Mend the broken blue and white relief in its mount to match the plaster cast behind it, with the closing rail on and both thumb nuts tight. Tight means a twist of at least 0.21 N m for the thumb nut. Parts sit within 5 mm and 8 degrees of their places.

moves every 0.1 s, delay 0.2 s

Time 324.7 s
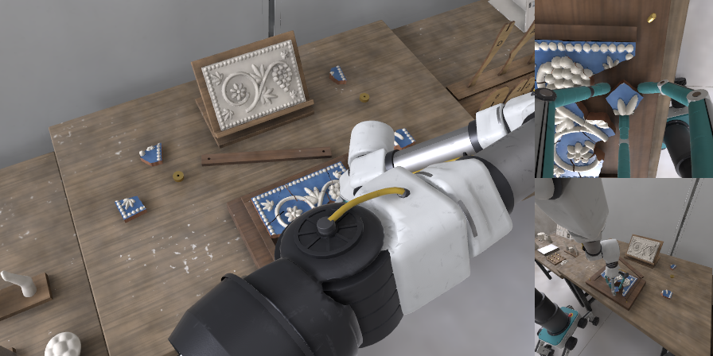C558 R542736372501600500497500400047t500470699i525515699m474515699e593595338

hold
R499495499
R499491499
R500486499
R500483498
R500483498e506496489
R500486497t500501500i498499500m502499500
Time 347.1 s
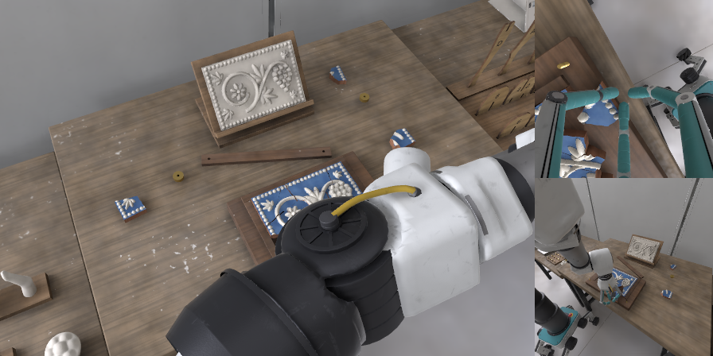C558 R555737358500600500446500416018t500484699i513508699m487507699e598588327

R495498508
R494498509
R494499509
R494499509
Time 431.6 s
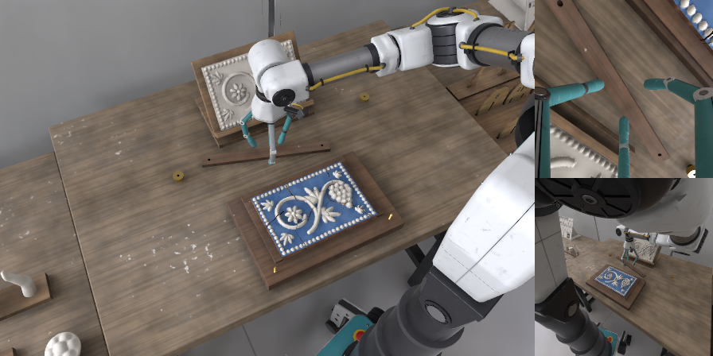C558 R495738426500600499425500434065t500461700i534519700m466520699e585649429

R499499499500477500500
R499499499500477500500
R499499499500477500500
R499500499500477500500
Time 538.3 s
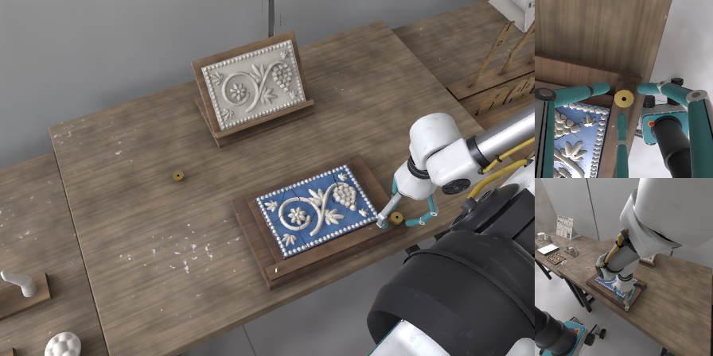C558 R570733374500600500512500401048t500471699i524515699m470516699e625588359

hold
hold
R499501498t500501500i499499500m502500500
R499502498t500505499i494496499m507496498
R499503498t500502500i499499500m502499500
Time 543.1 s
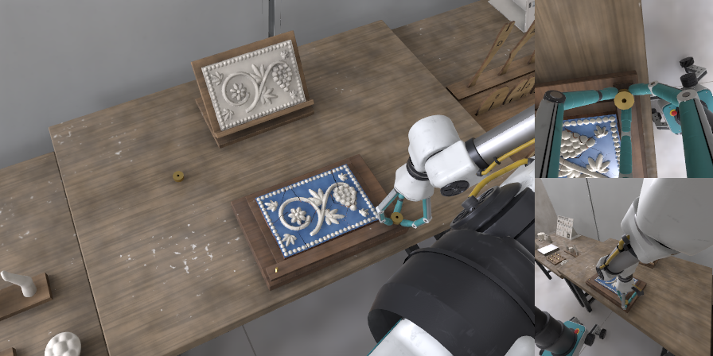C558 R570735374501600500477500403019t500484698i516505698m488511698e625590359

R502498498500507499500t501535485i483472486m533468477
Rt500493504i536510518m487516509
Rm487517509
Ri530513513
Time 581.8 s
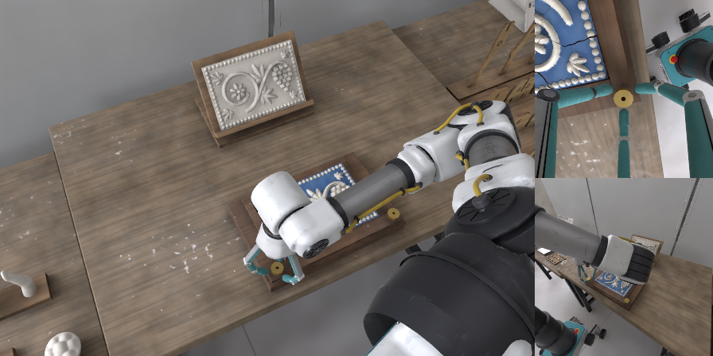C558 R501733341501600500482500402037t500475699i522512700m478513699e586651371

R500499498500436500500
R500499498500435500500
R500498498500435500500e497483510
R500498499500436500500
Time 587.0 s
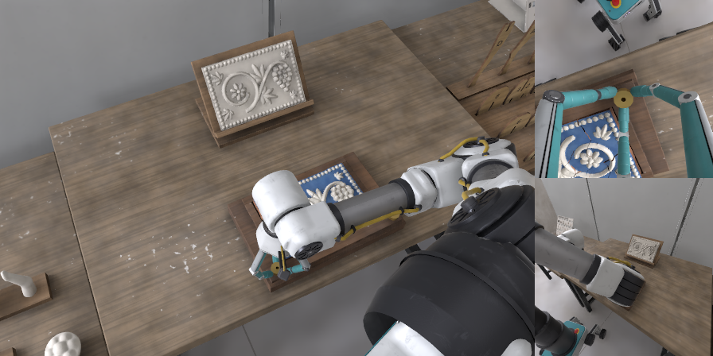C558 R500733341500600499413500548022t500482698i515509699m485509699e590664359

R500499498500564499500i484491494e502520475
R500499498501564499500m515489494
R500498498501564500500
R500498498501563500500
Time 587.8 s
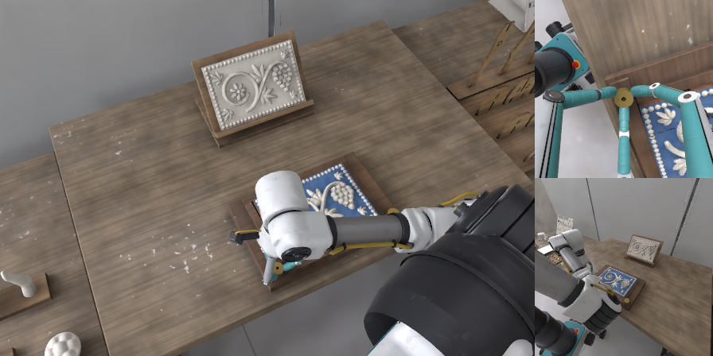C558 R501733342499600499543501590021t500483698i515509699m486509699e589680339

hold
hold
hold
Rt500505498i492496497m507494497
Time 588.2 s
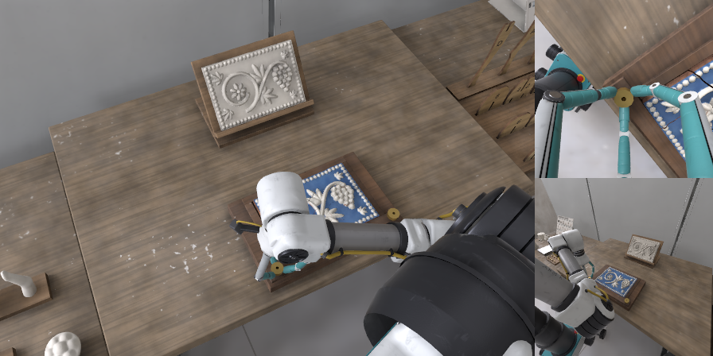C558 R501733342499600500562500578021t500483698i515508699m486509699e589682335

Rt500499500i500500501m501500500
Ri501500500m499500500
Rt500499500i501501500m499501500
Rt500498500i501501499m498501500
Rt500497500i502501500m497501500
Rt500497500i503501500m497501500
Ri503501500m496502500
Rt500498501i502502500
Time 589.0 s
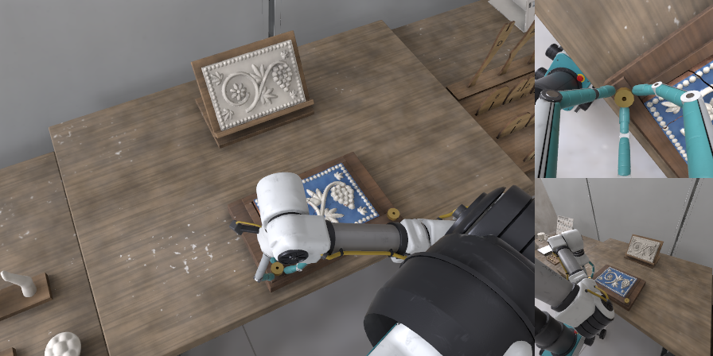C558 R501733342499600500562500579029t500479698i519510699m483511699e589682335

Rt500498501m497501500
R500498498500494500500t500498501i501501500
R500498498500484500500
R499499499500469500500t500499500
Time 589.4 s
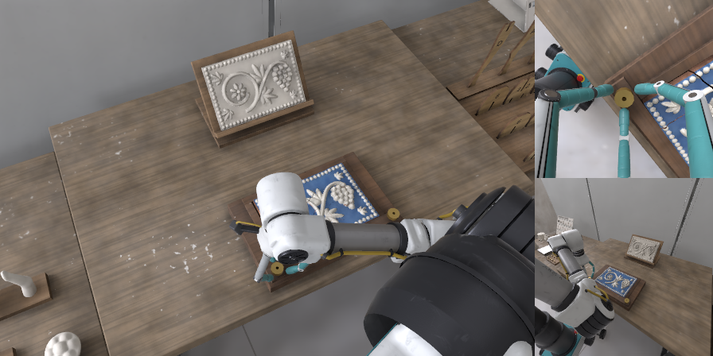C558 R501733342499600500562500579035t500476699i521512699m479513699e589682335

R499499499500454500500t500499500
R499499499500443500500
R500499499500437500500e506470538
R500499499500436500500
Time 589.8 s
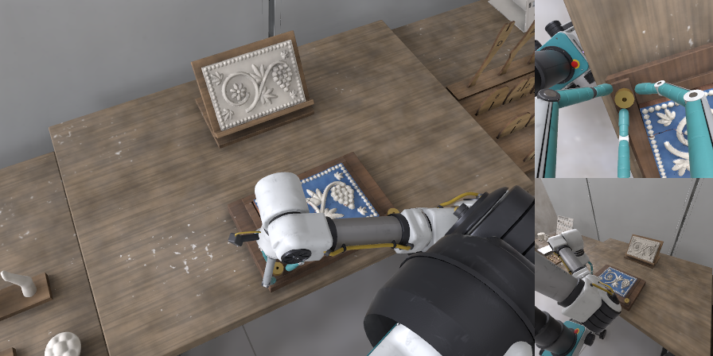C558 R500733342499600500527500596037t500475699i522512699m478513699e589679340

R500499499499436500500
R500499498499436500500
R500499498499436500500
R501499498500436500500
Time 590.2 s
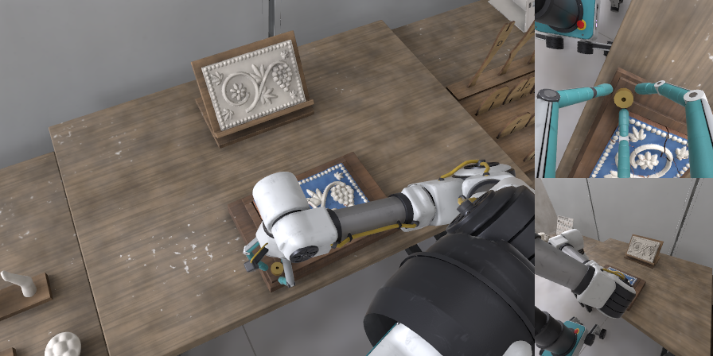C558 R500733342500600500453500588037t500475699i522512699m478513699e590670352

R500499499500436500500
R500499498500436500500
R500499499500436500500
R500499498500436500500
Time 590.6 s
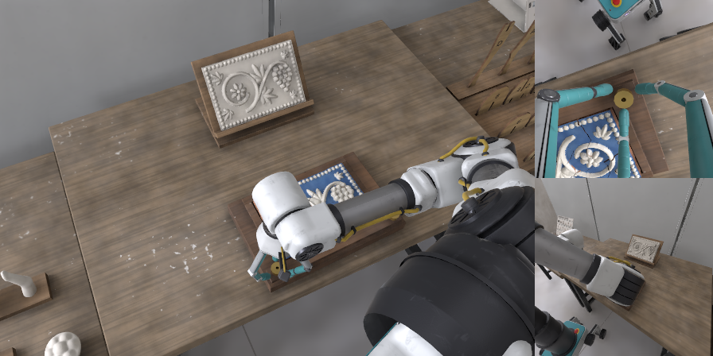C558 R500733341500600500405500530037t500475699i522512699m478513699e589663360

R500499499500436500500
R500499498500436500500
R500499498500436500500
R500499498500436500500
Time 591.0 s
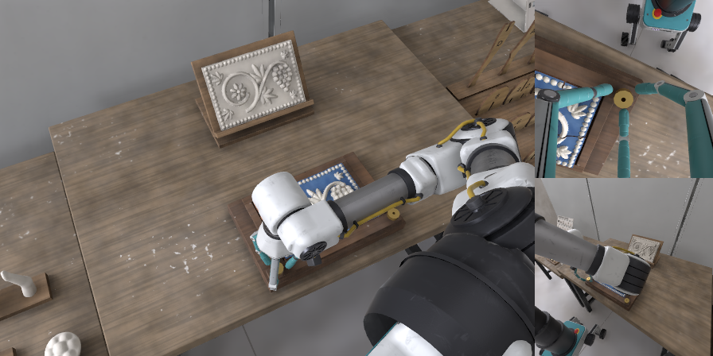C558 R501733341500600500410500456037t500475699i522512699m478513699e588657365

R500498499500436499500
R499498499500436500500
R500499499500436500500
R500499499500436500500
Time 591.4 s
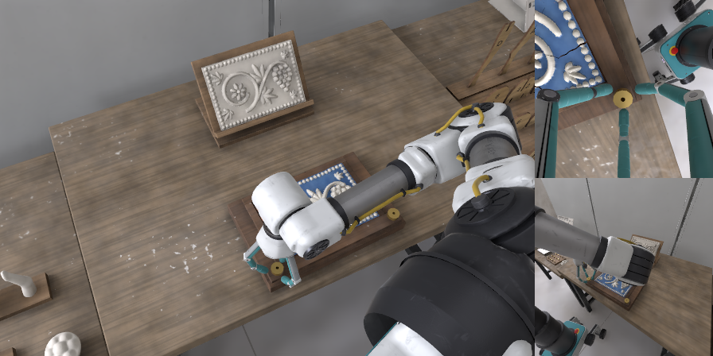C558 R501733341501600500466500406037t500475699i522512699m478513699e587652370

R500499499500436500500
R500499499500436500500
R500500498500436500500e497483510
R500499498500435500500
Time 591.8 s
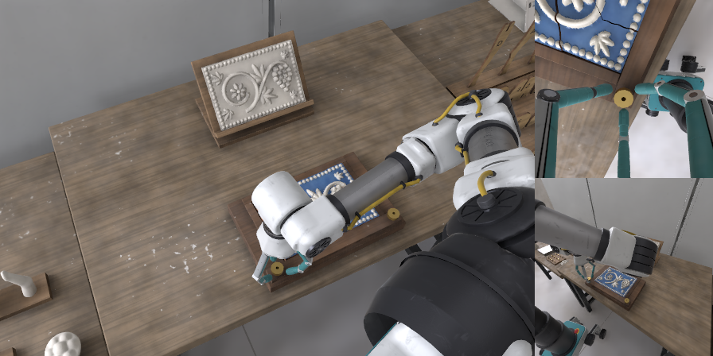C558 R501733341500600500541500409037t500475699i522512699m478513699e585647373

R500499498500435500500
R500498499500436500500
R500499498500436500500
R500499499500442500500
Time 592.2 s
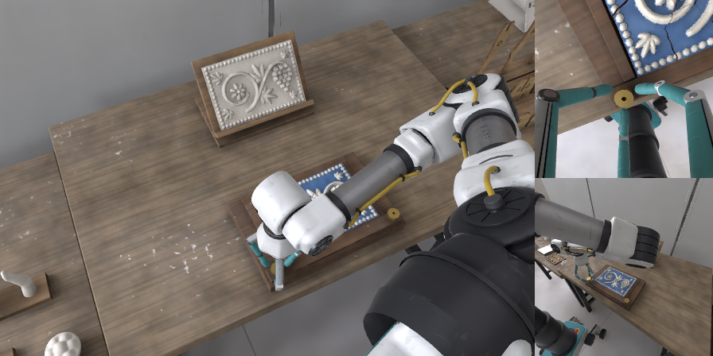C558 R501733342500600501593500463037t500475699i522512699m478513699e583642376

R500499499500452500500
R499499499500467500500
R500499499500482500500
hold
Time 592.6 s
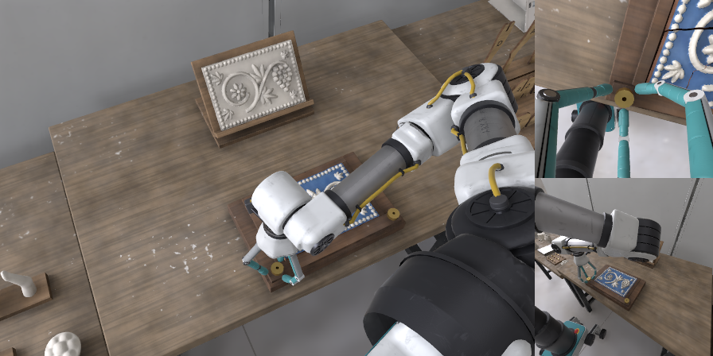C558 R501733342500600501596500528037t500475699i522512699m478513699e581639378

hold
hold
R500499498500498500500
R500499498500495500500t500502500i498499500m502499500
R500499498500495500500t500505500i496498500m504498500
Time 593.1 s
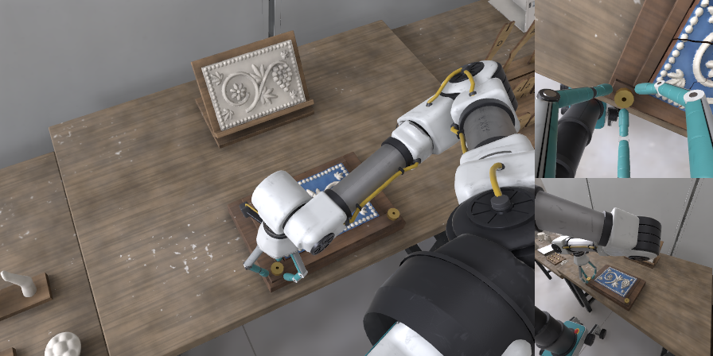C558 R501733342499600500593500538037t500475699i522512699m478513699e581638379

hold
Rt500505500i496498500m504498500
Rt500504500i496498500m504498500
Rm503498500
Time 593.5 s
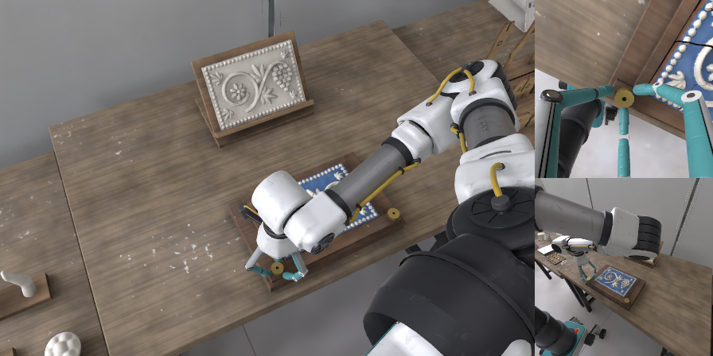C558 R501733342499600500591500542030t500479699i519511699m482511699e581638379

Rt500504499i496497499m504498499
Rt500507497i491494496m508495496
Rt500509497i489493496m510494496
Rt500510497i488493496m511494496
R500499498500502500500m510494497
R500498498500511500500
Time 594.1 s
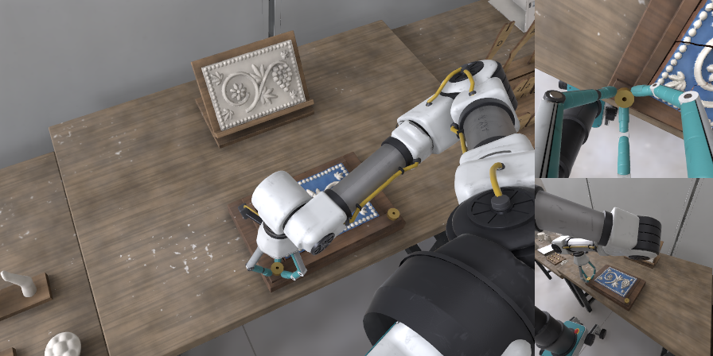C558 R501733342499600500591500542022t500482699i516509699m485508698e581638379

R501498499500523500500
R501498499500539500500
R500498499501552500500
R500499498501561500500i486496496m509493496
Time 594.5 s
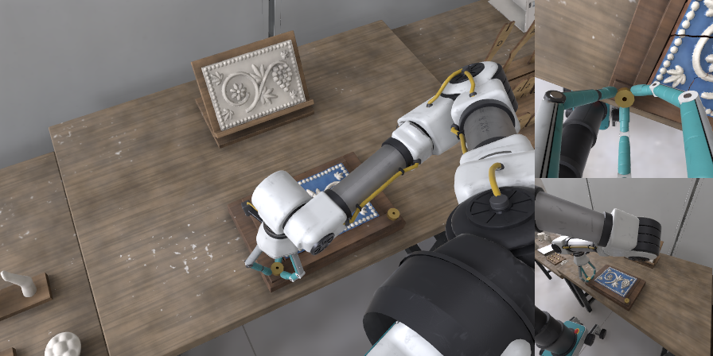C558 R501733342499600500596501527022t500483699i517508699m486509699e581638379

R500499498500564500500t500511497m511492496
R500499498500565500500i485495495m511491496
R501499498500565500500t500512496i483494494m513490495
R500499498500565500500t500514496i482493494m515489494
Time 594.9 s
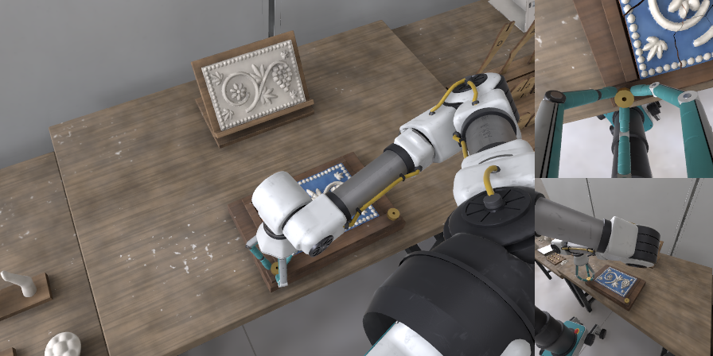C558 R501733342500600501591501458022t500483699i516508699m486509699e583642376

R500498498500565500500
R500498498500565500500i483494494
R500499498500565500500e505508493
R500499498500565500500
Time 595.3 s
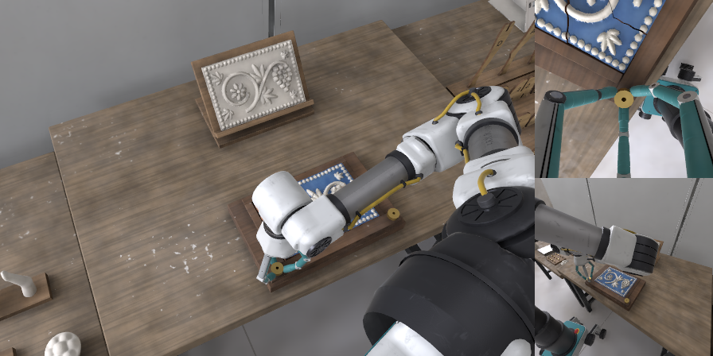C558 R501733342500600500535500406021t500483699i515508699m485508699e585646373

R499499498500565500500t500512496i485495495m514491495
R499499498500565500500t500510497i486496496m512492496
R499499498500565500500t500512496i485495495m514491495
R499499498500565500500t500513496i483494494m516489494
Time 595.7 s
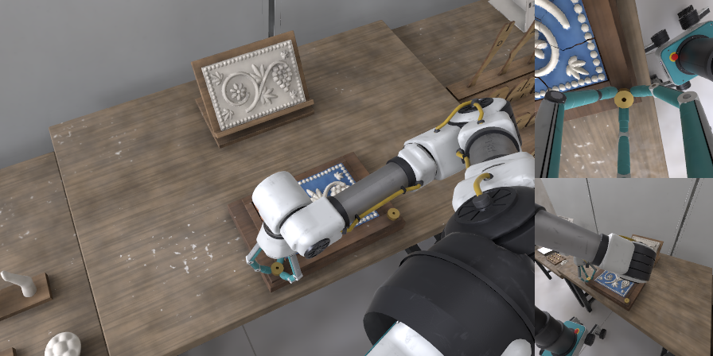C558 R501733341500600500459500409021t500483699i515508699m485509699e586650371

R499499498500564500500
R499499498500564500500
R499499498500565500500
R499499498500565500500
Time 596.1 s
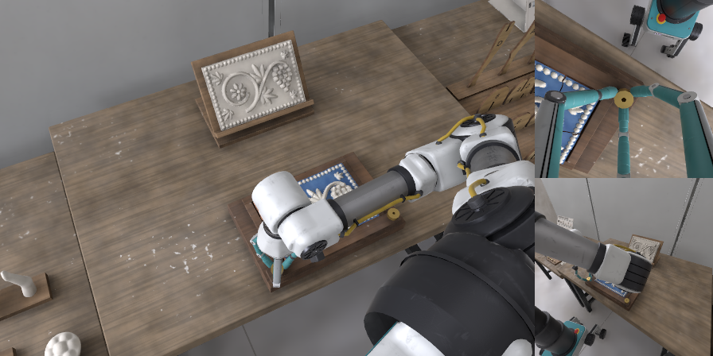C558 R501733341500600499407500463021t500483699i515508699m485508699e588656366

R499499498500565500500
R499499498500565500500
R499499499500565500500
R500499499500565500500
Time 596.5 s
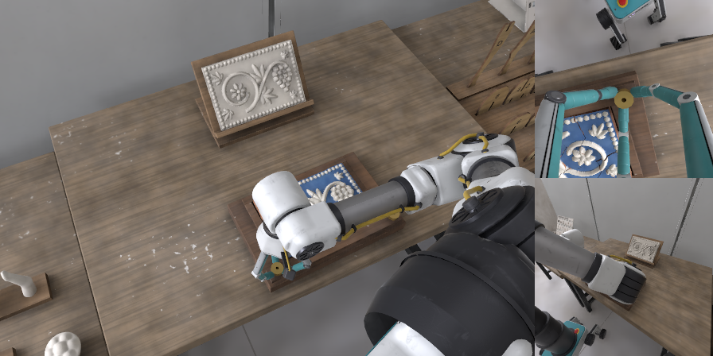C558 R500733341500600499408500538021t500483699i514509699m484508699e589662361

R500499499500565500500t500510497i487495496m514492495
R500499499501565500500t500512496i485493495m516491494e504519476
R500498499501565499500t500508498i489496497m512493496
R500498499501565499500
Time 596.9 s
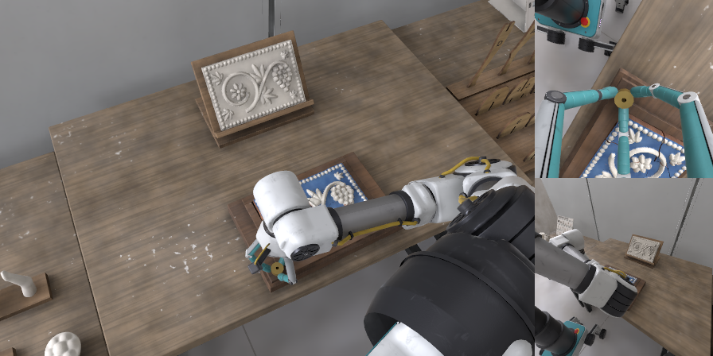C558 R500733342499600499461501592021t500483699i514509699m484509699e590669353

R500499499500563500500i488496496
R501499499500554500500
R501499498500542500500
R501499499501525499500
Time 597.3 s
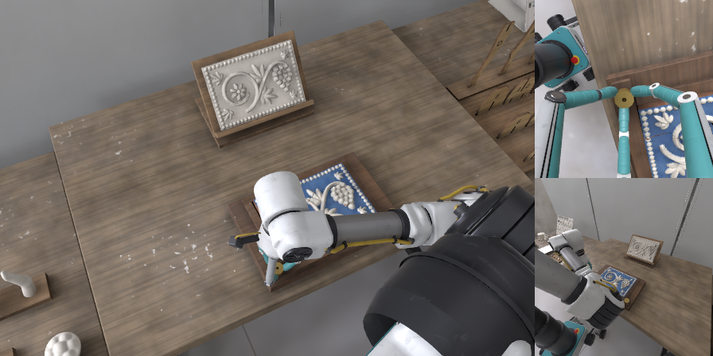C558 R500733342499600499536501593022t500483699i515509699m485509699e590677343

Rt500509497i486496495m512491495
Rt500510496i484495494m514490494
Rt500511496i483494494m515490494
R501499498500500500500t500513496i482494494m516489493
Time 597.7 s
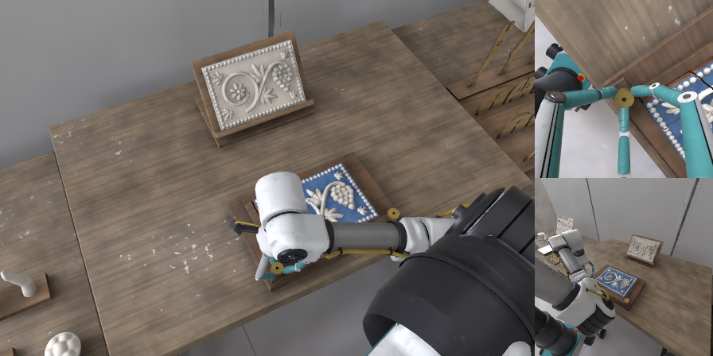C558 R500733342499600500562500579022t500483699i515509699m485509699e589682336

Rt500510497i487495495m512492495
Rt500503499i495498499m504497499
Rt500499500i500501500m499500500
Rt500498500i501501500m499501500
Rt500498500i501501500m498501500
R500499499t500498500i501501500m498501500
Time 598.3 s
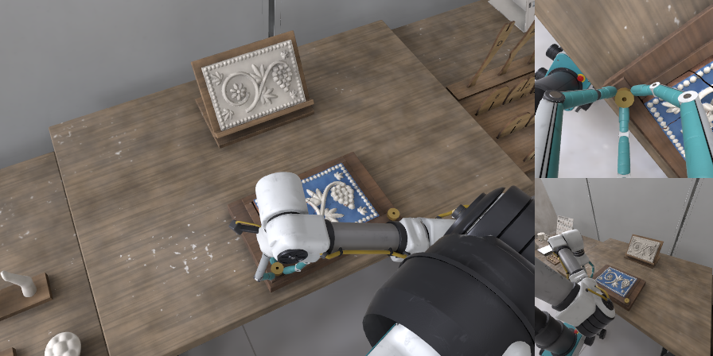C558 R501733342499600500562500578025t500481699i517509699m484509699e589682335

Rt500495500i504503500m495503500
Ri504504500
Ri503503500m496502500
Ri501501500
R500499498500498500500t500499500
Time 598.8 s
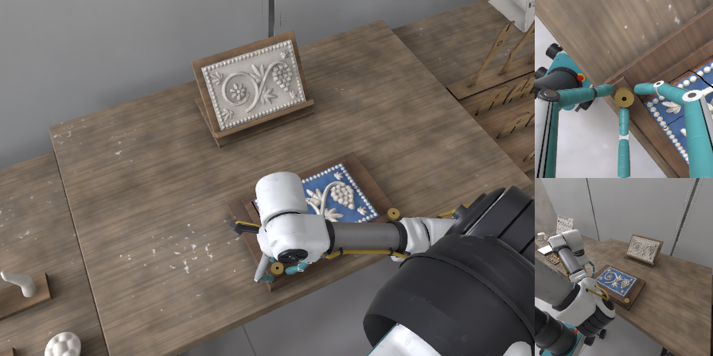C558 R501733342500600500562500579036t500476699i521513699m479512699e589682335

R500499499500489500500
R500498499500477500500e507486518
R499498499500461500500
R499499499500448500500
R499499498500439500500
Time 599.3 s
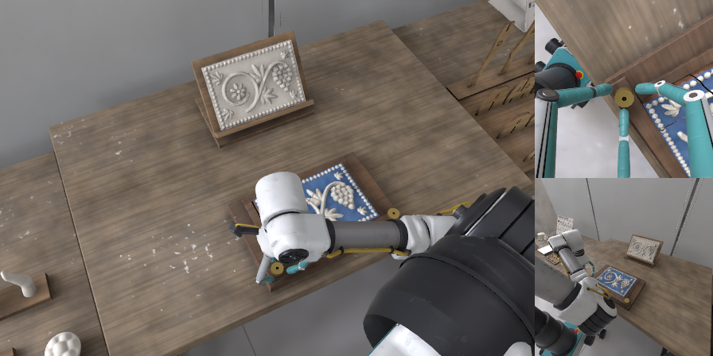C558 R501733342500600500553500585038t500475699i522513699m478513699e589681338

R500499498500437501500
R500499498499436501500
R501499499499436500500
R500499499500436500500
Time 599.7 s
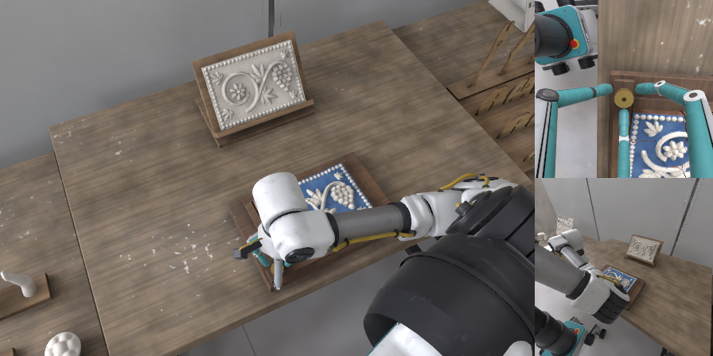C558 R500733342500600500489500599038t500475699i522513699m478513699e590673349

R500499499500436500500
R499499499500436500500
R500499499500436500500
R500499499499436500500
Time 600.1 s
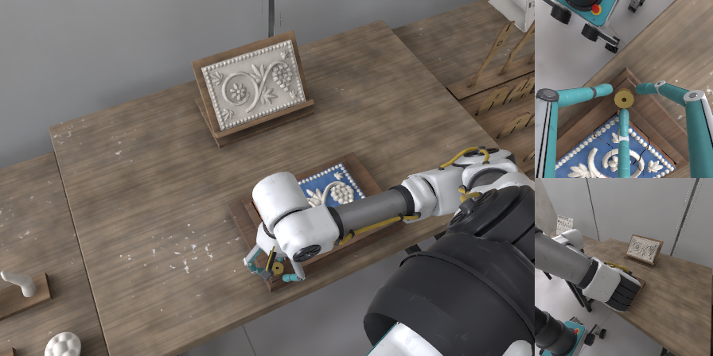C558 R500733341500600500423500564038t500475699i522513699m478513699e590665357

R500499498499436500500
R500498499500436500500
R500499498500436500500
R500499498500436500500
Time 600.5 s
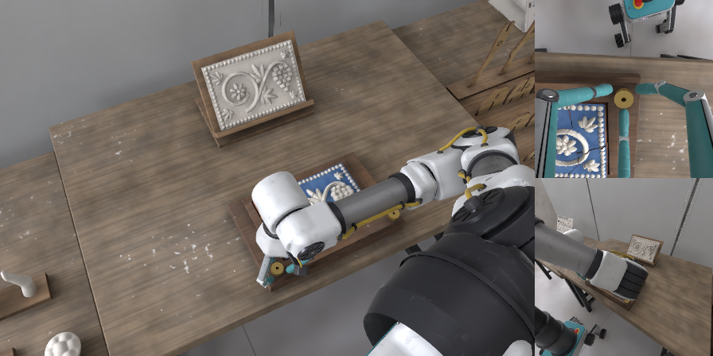C558 R500733341500600499400500493038t500475699i522513699m478513699e589659364

R499499498500436500500
R500499499500436500500
R500499499500436500500e497481513
R500499499500436500500
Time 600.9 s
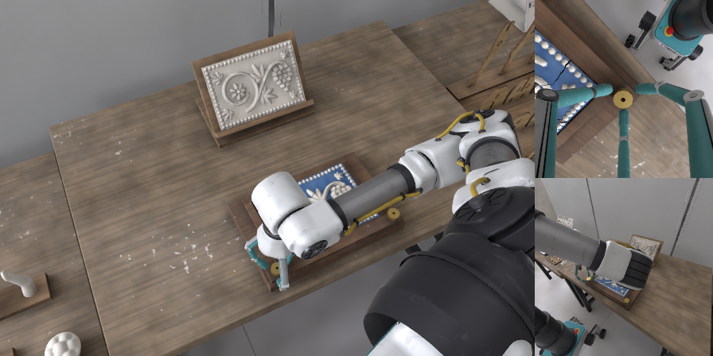C558 R501733341501600500433500426038t500475699i522513699m478513699e587653368

R500498499500436500500
R500498499500436500500
R500498499500436500500
R500499498500435500500
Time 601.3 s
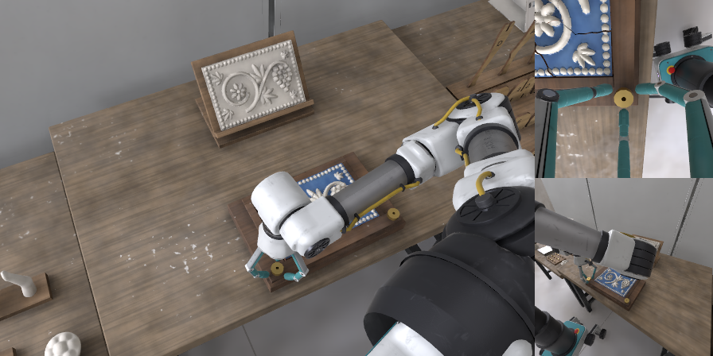C558 R501733341501600500504500400038t500475699i522513699m478513699e585648372

R500499498500435500500
R500499498500436500500
R500499499500436500500
R500499499500436500500
